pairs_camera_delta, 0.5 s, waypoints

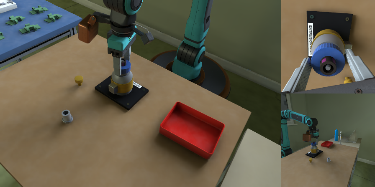R -60 -94 701, -7 70 71, -34 66 -67, 64. Camera 563, 7 -69 -72

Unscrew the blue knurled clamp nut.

position x=+0 y=+1 z=+0 rotation rx=-4.1 ry=+42.2 rz=+43.5 grip=-40
